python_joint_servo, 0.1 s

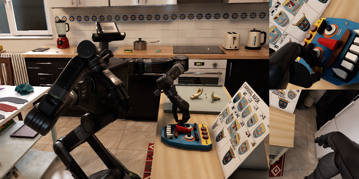R joints 89 67 -29 118 -96 115 -139, 380 -349 291, 0 0 -100, 100 0 0, 96, tips 15 -12 123, 21 106 124, 4 106 125, -13 107 122, -28 104 102. L joints 100 38 -97 124 53 -80 87, 451 81 51, 0 0 -100, -100 7 0, 14, tips 15 -33 124, 24 -60 125, 7 -63 125, -10 -43 56, -22 -42 51. Torso joints 221. Base. Camera 915 -985 651, -54 77 -34, 82 57 -3
right.servo_j([1.554, 1.167, -0.499, 2.067, -1.673, 2.002, -2.423])
right.gripper.move(0.096)
right.move_thumb(0.015, -0.012, 0.123)
right.move_index(0.021, 0.106, 0.124)
right.move_middle(0.004, 0.106, 0.125)
right.move_ring(-0.013, 0.107, 0.122)
right.move_little(-0.028, 0.104, 0.102)
left.servo_j([1.747, 0.669, -1.691, 2.165, 0.923, -1.403, 1.514])
left.gripper.move(0.014)
left.move_thumb(0.015, -0.033, 0.124)
left.move_index(0.024, -0.060, 0.125)
left.move_middle(0.007, -0.063, 0.125)
left.move_ring(-0.010, -0.043, 0.056)
left.move_little(-0.022, -0.042, 0.051)
torso.move(0.221)
base.move(0.000, 0.000, 0.000)

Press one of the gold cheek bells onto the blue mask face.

right.servo_j([1.553, 1.168, -0.500, 2.067, -1.674, 2.001, -2.423])
left.servo_j([1.744, 0.669, -1.692, 2.163, 0.920, -1.400, 1.514])
left.gripper.move(0.016)
left.move_thumb(0.015, -0.032, 0.124)
left.move_index(0.024, -0.061, 0.125)
left.move_middle(0.007, -0.065, 0.125)
left.move_little(-0.021, -0.041, 0.052)
